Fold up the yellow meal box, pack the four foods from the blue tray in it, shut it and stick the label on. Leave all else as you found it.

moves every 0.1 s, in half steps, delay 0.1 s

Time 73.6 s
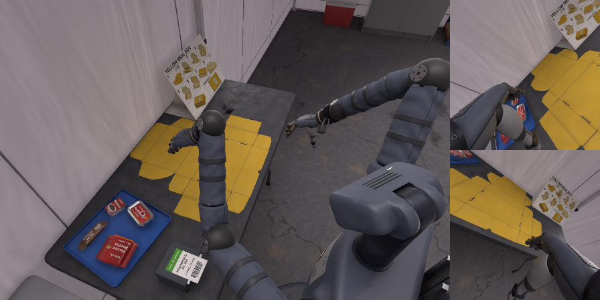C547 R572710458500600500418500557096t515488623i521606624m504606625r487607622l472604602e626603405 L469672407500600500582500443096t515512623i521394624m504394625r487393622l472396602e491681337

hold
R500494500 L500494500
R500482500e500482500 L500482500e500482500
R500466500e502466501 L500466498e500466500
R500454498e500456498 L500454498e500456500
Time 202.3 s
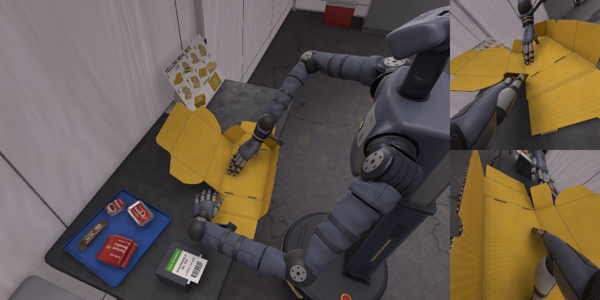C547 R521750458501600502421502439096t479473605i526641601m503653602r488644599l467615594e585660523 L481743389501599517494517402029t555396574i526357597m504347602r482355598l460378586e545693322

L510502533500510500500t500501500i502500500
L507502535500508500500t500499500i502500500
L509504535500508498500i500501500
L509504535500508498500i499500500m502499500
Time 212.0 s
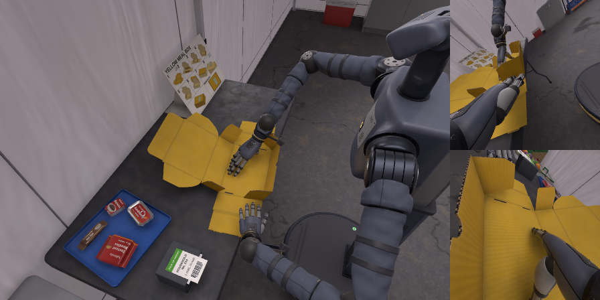C547 R521750458501600502421502439096t479473605i526641601m503653602r488644599l467615594e585660523 L522748373501598520494520402030t555396574i527356596m504346602r483355597l460378586e573681292

L538512470502474500500
L540514471504474499500
L543516473504474499500
L543522475504472501500
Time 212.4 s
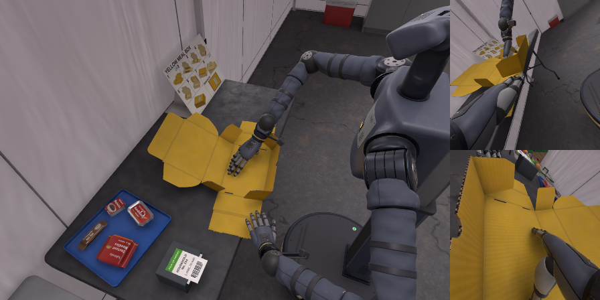C547 R521750458501600502421502439096t480473605i526641601m503654602r488644599l467615594e585660523 L531750366497598522514522403030t555396574i527356596m504346602r483355597l460378586e585674285

L542528477504474501500
L539532482504474501500e574510506
L534534487504474501500e572516515
L524544496504474501500e566532525
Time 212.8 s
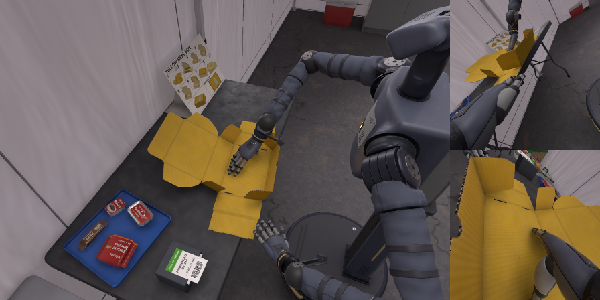C547 R521750458501600502421502439096t479473605i526641601m503654602r488644599l467615594e585660523 L540755361491597524534526409030t555396574i527356596m504346602r483355597l460378586e602674284

L512552505505474503500e556546535
L501550512505478503500e540548537
L492540516504482501500
L476524518502488501500
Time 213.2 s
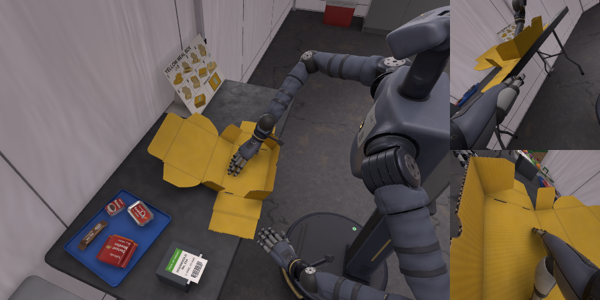C547 R521750458501600502421502439096t480473605i526641601m503654602r488644599l467615594e585660523 L544765362485595526550530418030t555396574i527356596m504346602r483355597l460378586e614683291

L463508517
L463500516
L469500516
L482502511
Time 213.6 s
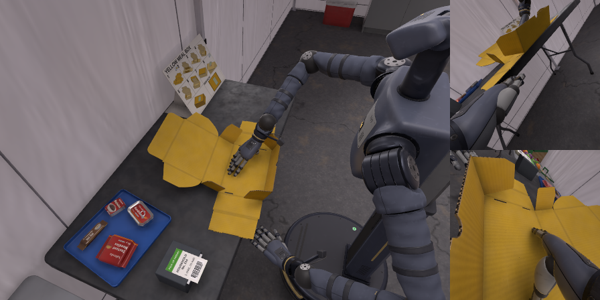C547 R521750458501600502421502439096t480473605i526641601m503654602r488644599l467615594e585660523 L537768366483595526554531422030t555396574i527356596m504346602r483355597l460378586e607687293

L493500504
hold
hold
hold
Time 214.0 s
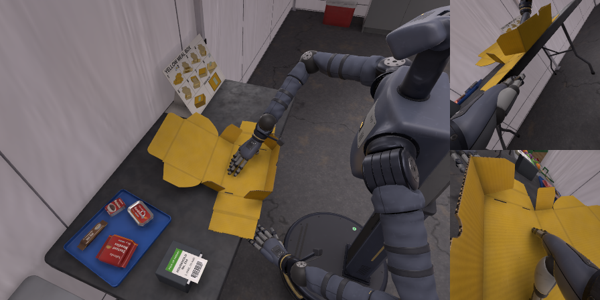C547 R521750458501600502421502439096t480473605i526641601m503654602r488644599l467615594e585660523 L536768367483595526554531422030t555396574i527356596m504346602r483355597l460378586e607687293

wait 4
L499496502
L498490500
L496484499
L496480499
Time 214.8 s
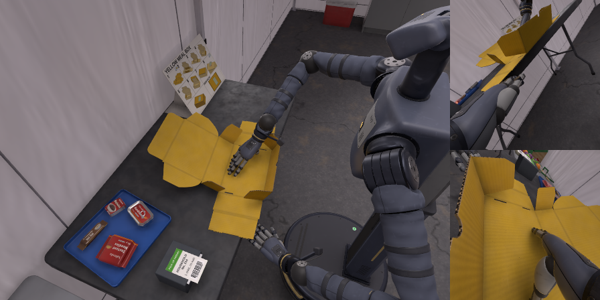C547 R521750458501600502421502439096t480473605i526641601m503654602r488644599l467615594e585660523 L536766367483595526554531422030t555396574i527356596m504346602r483355597l460378586e605685291

L494478500e472470478
L492476500e468468477
L490476500500504498500e470472481
L490476500498508499500e469474485
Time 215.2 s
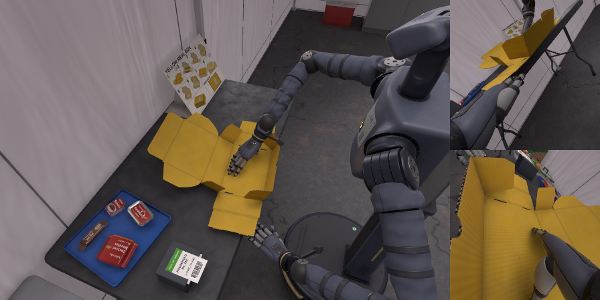C547 R521750458501600502421502439096t480473605i526641601m503654602r488644599l467615594e585660523 L535762366483595526553531421029t555396574i527356596m504346602r483355597l460378586e601680288

L486476501498508499500m500499499e468476487
L482478502498508499500e468478489
L480480503498510499500m500499498e469482493
L481480505498512499500m499500499e472486495
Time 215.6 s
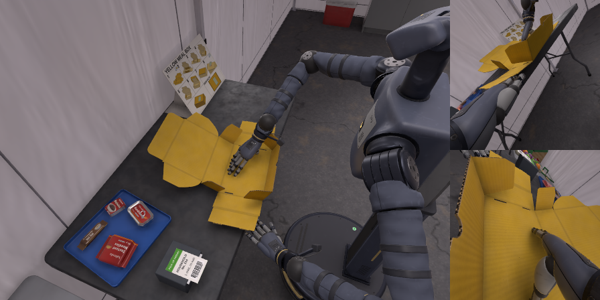C547 R521750458501600502421502439096t480473605i526641601m503653602r488644599l467615594e585660523 L532757366485596525549529418029t555396574i527356597m505347602r483355597l460378586e594675285

L477480506498512499500e472490497
L474480504498512499500m499499499e473492499
L474482504497512497500i499499499e473494500
L475484506497512497500e474496502
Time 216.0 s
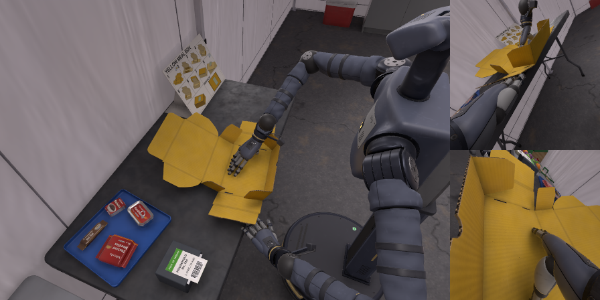C547 R521750458501600502421502439096t480473605i526641601m503654602r488644599l467615594e585660523 L528752367488596524540527413029t555396574i527357598m504346601r483355597l460378586e586672284

L477486506500512498500m501501501e476498504
L477484506500514498500i500499498e478500503
L477484508498514499500
L477484508498514499500i500498497
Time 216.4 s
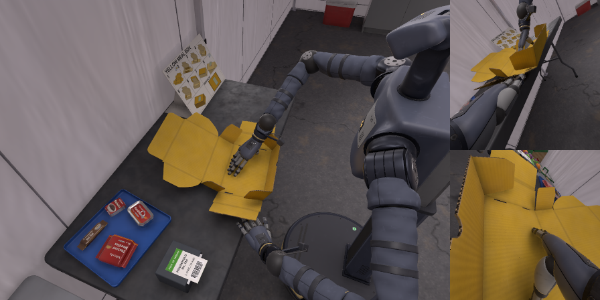C547 R521750458501600502421502439096t480473605i526641601m503654602r488644599l467615594e585660523 L524749368492597524533525409028t555396574i526358599m504347602r483355597l460378586e582672285

L477486506498512499500i500497497
L479488507498512499500i500498497
L483490506498510499500i500497497
L485492506500506500500i500497496
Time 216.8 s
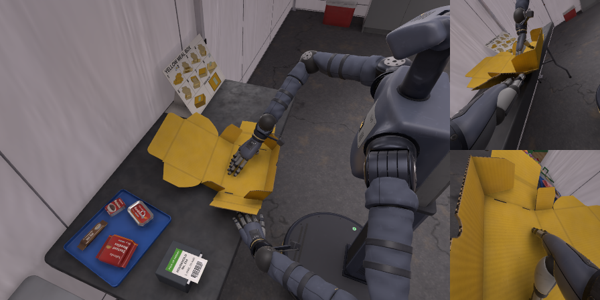C547 R521750458501600502421502439096t480473605i526641601m503654602r488644599l467615594e585660523 L520745369495597522523523406028t555396574i527358598m505347602r483355597l460378586e577672286

L491496504
hold
L498500500
Li500498498
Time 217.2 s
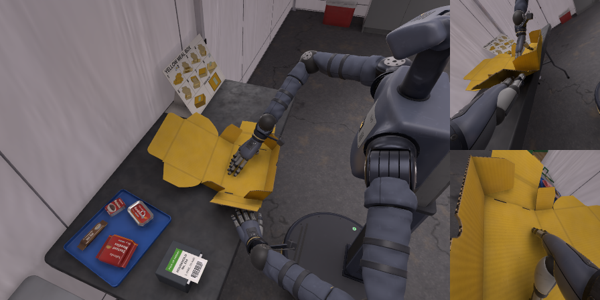C547 R521750458501600502421502439096t480473605i526641601m503654602r488644599l467615594e585660523 L518744370495597522521523405029t555396574i526357596m505347602r483355597l460378586e576673287

L496498501
L495492503502502500500
L491484506504504501500
L485476508506504500500
L482470509506504500500i501498498
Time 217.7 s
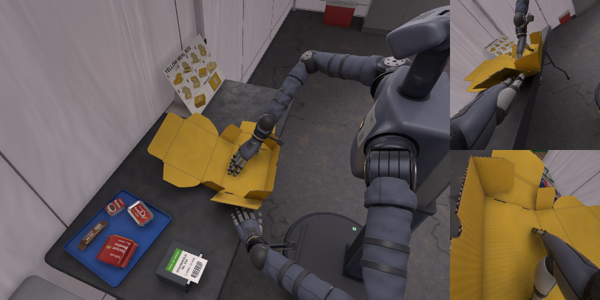C547 R521750458501600502421502439096t480473605i526641601m503654602r488644599l467615594e585660523 L517742370495597524519524405029t555396574i526357597m505347602r483355597l460378586e576673287

L482468511509504502500
L485468514511506501500
L489470521513508501500i501498497
L495472530513510501500
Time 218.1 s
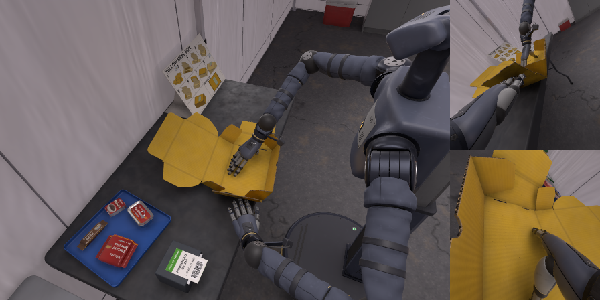C547 R521750458501600502421502439096t480473605i526641601m503654602r488644599l467615594e585660523 L514734373495595531515531406029t555396574i527356597m505347602r483355597l460378586e575675288

L499476537513510501500
L500482539513510501500i500499499m500499499
L500486541513510501500i500501501
L500488541511508501500i499502502
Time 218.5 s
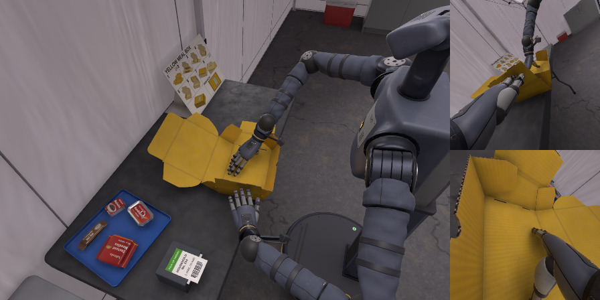C547 R521750458501600502421502439096t480473605i526641601m503654602r488644599l467615594e585660523 L514729382497592540508540409030t555396574i528354594m504348603r483355597l460378586e573680292

L500492541508506500500i499502502m500498498
L500494539506506500500
L500498531504506499500e487512514
L499500521504504499500e490508509
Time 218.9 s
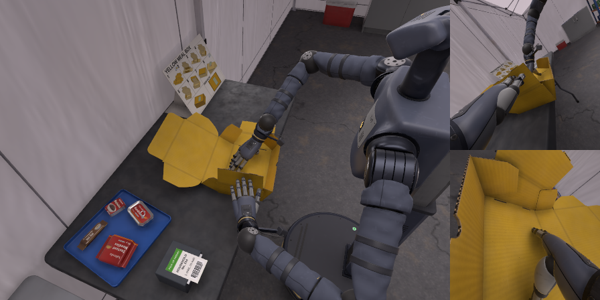C547 R521750458501600502421502439096t480473605i526641601m503654602r488644599l467615594e585660523 L515727389498589545503545411029t555396574i527357596m504347602r483355597l460378586e572684295

L499502511m501499499
hold
hold
L493502489m501499499
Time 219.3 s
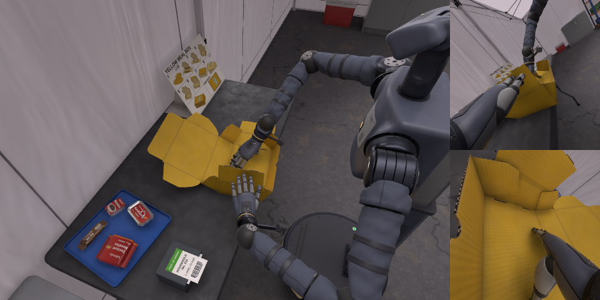C547 R521750458501600502421502439096t480473605i526641601m503654602r488644599l467615594e585660523 L515727392499588547502547412029t555396574i527357596m504346602r483355597l460378586e570685296

L490504476498502500500
L486508460496504501500m501499498
L482514453496506499500m501499498
L479518450496508499500m501499499
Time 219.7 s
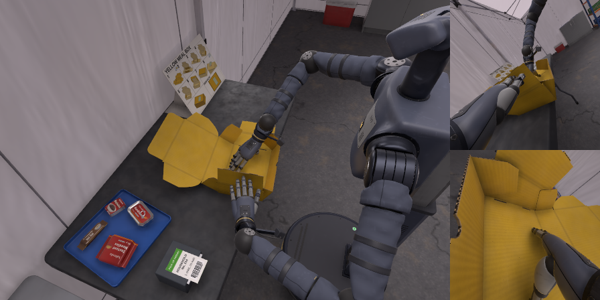C547 R521750458501600502421502439096t480473605i526641601m503654602r488644599l467615594e585660523 L514727387499589546500546411030t555396574i527357596m504345600r483355597l460378586e571684295

L477520448496508499500m500501501
L477528450498508499500m500503503
L478534452502510500500
L475532451502510500500
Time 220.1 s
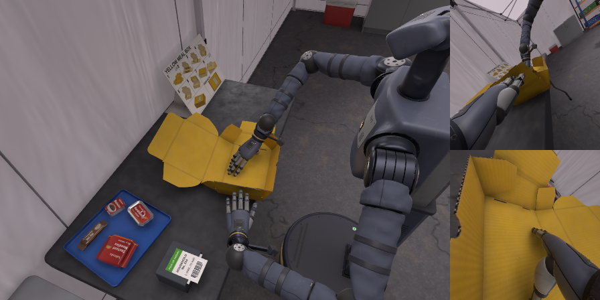C547 R521750458501600502421502439096t480473605i526641601m503654602r488644599l467615594e585660523 L510732375502590544495544410030t555396574i527357596m505346601r483355597l460378586e570684295

L471526450502510500500m499500500
L470518446502510500500e472500511
L470510446500510498500
L470500454500510498500
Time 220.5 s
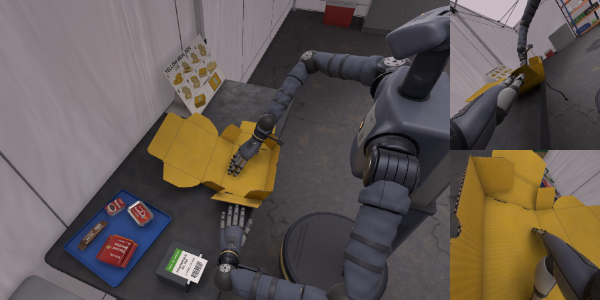C547 R521750458501600502421502439096t480473605i526641601m503654602r488644599l467615594e585660523 L504737364506588547488547412029t555396574i527357596m504347602r483355597l460378586e567687299

L472492470500508500500
L477482483500506500500
L481476490498506499500
L488484495
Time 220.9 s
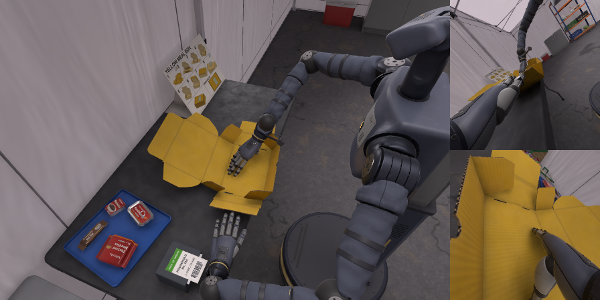C547 R521750458501600502421502439096t480473605i526641601m503654602r488644599l467615594e585660523 L499735357509588547483547414029t555396574i527357596m504347602r483355597l460378586e561686301

L494496500500500500500
hold
hold
hold
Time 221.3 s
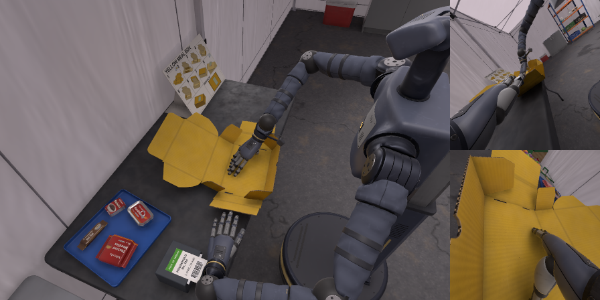C547 R521750458501600502421502439096t480473605i526641601m503654602r488644599l467615594e585660523 L498733356510588546482547414029t555396574i527357596m504347602r483355597l460378586e559685301

Lt510508505i499505506m500502503r500501501
Lt523533520i497516516m500513511r501506506l501501501
Lt515562538i496525521m500523517r502516514l503503504
Lt481585545i496532521m500536518r504527519l507509510
Lt442587531i497523513m500533512r504530517l510517515
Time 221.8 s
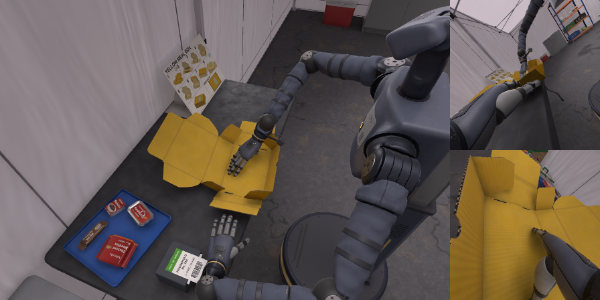C547 R521750458501600502421502439096t480473605i526641601m503654602r488644599l467615594e585660523 L498733356510588546482547414052t577437601i523376615m504364616r484365607l462379588e559685301

Lm500522506l508513511
Lt469530500m500510502r501512505l504506505
Lt492512497l502503502
Lt494504498r500502501
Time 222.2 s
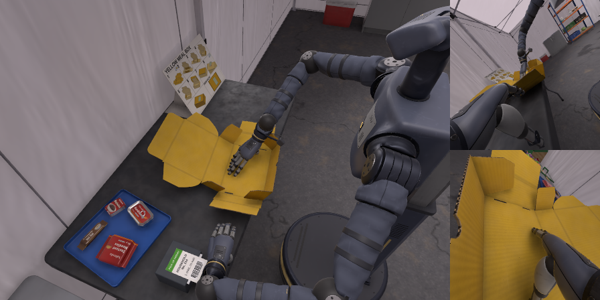C547 R521750458501600502421502439096t480473605i526641601m503654602r488644599l467615594e585660523 L498733356510588546482547414096t521510624i521394624m504393625r487393622l470393601e559685301

hold
R509524502 Ll501501501
R509510502 Lt499501500
R506492500
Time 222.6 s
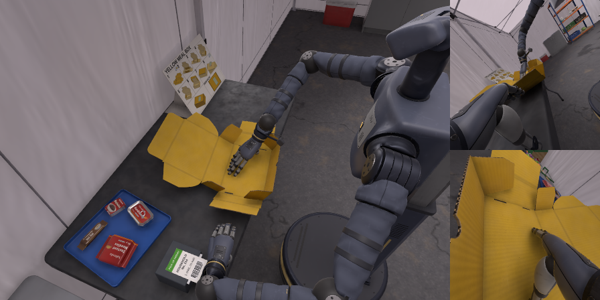C547 R521750458502600502421503439096t482474607i527640601m503653602r488644599l467615594e585660523 L498733356510588546482547414096t515512623i521394624m504393625r487393622l472395602e559685301

R504468501t504502503m501495505
R501444504501500496500m502496503
R502426510498496499500t499500500
R502502500500500500500m500502498
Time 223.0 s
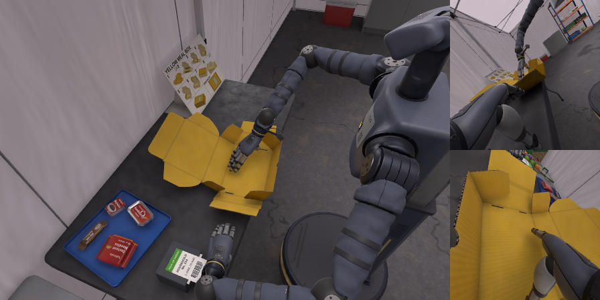C547 R522741459504600502421505439096t486475610i527640602m505647608r488644599l467615594e585655525 L497733356510588546482547414096t515513623i521394624m504393625r487393622l472396602e559685301

hold
hold
Rt500497498
hold
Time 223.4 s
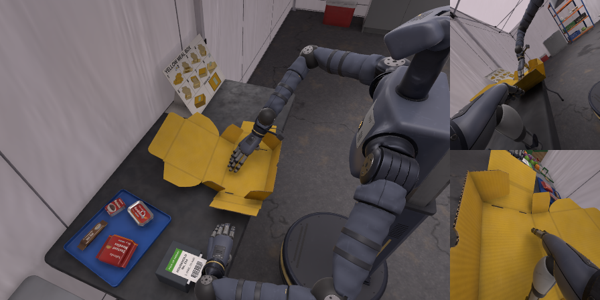C547 R522743459504600503421505439096t486477611i527640602m505649606r488644598l467615594e585655525 L497733356510588546482547414096t515513623i521394624m504393625r487393622l472396602e559685301

hold
R500492498500500502500
R495480495499498504500
R496464499497496505500 L500500500
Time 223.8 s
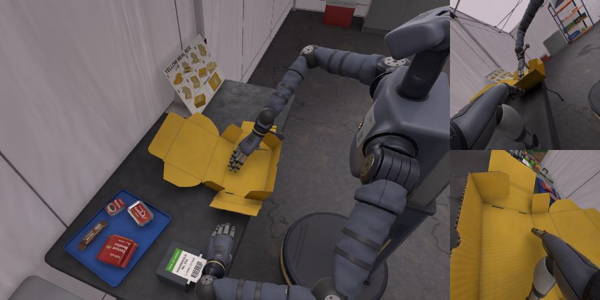C547 R521741458502600503421503439096t486474610i527640602m504649606r488644598l467615594e585655525 L497733356510588546482547414096t515513623i521394624m504393625r487393622l472396602e559685301

R497450505497496505500
R502442516497494503500
R509442527496492501500e518446522
R511444534496490499500e525446525
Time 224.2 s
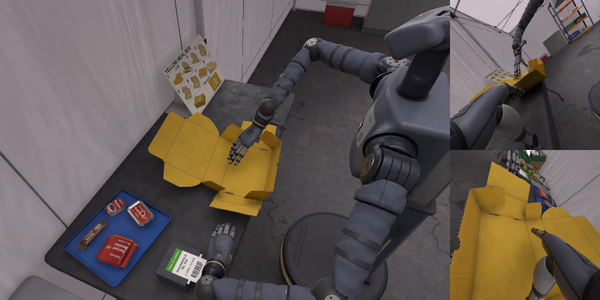C547 R521731460500600500424500436096t486474610i527640602m504649606r488644598l467615594e588649528 L497733356510588546482547414096t515513623i521394624m504393625r487393622l472396602e559685301

R512448538494488500500e533460527
R515454542492486500500e543478531
R518460547492484502500
R520464555492482502500
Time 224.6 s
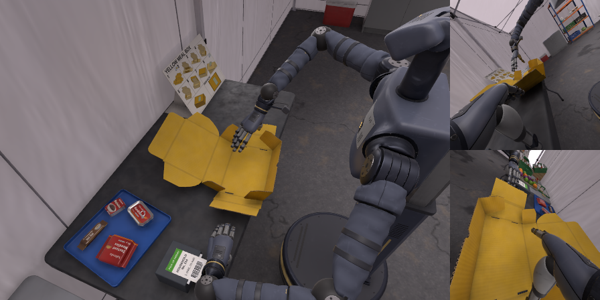C547 R524720469499600496430496429096t486474610i527640602m504649606r488644598l467615594e595640534 L498733356510588546482547414096t515513623i521394624m504393625r487393622l472396602e559685301

R519470561490480500500
R519480561490478500500
R519488559490478500500
R517492560488478501500
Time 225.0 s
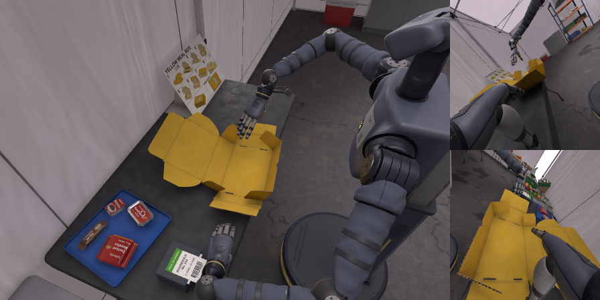C547 R529714481499599488442490419096t486474610i527640602m504649606r488644598l467615594e608645540 L498733356510588546482547414096t515513623i521394624m504393625r487393622l472396602e559685301

R517496560488476501500e524518506
R516498558488476501500
R514500556488476503500
R514502554490476502500
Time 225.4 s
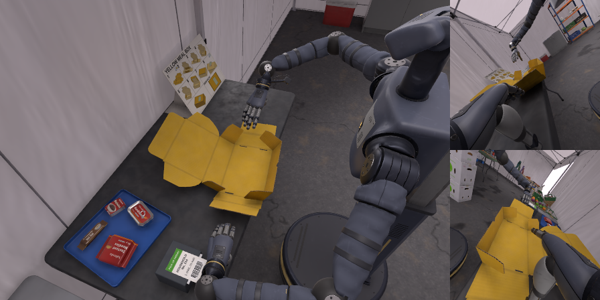C547 R533713496500598478459480411096t486474610i527640602m504649606r488644598l467615594e614651542 L498733356510588546482547414096t515513623i521394624m504393625r487393622l472396602e559685301

R513500550490476500500
R511500545488476501500
R510502539488478501500
R508502531492482502500
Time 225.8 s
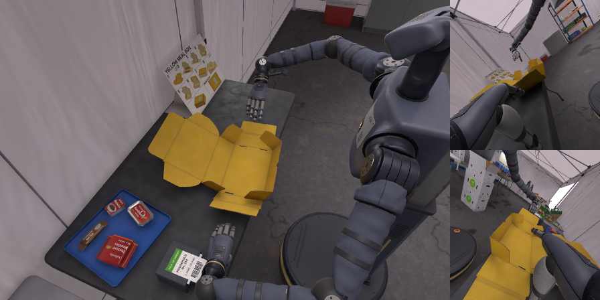C547 R536713505503595469476471407096t486474610i527640602m504649606r488644598l467615594e612655541 L497733356510588546482547414096t515513623i521394624m504393625r487393622l472396602e559685301

R506502523494486501500
R503500514
Re491494498
hold
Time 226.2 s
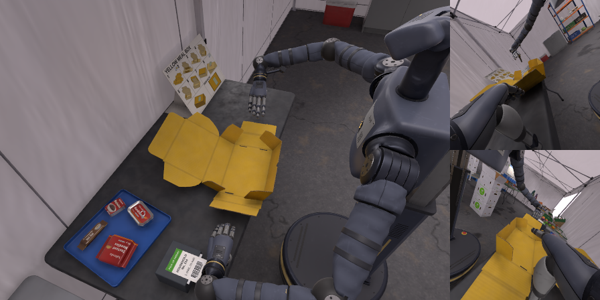C547 R537713509504594467482468407096t486474610i527640602m504649606r488644598l467615594e610656540 L497733356510588546482547414096t515513623i521394624m504393625r487393622l472396602e559685301

hold
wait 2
R502500500
R504498499
hold
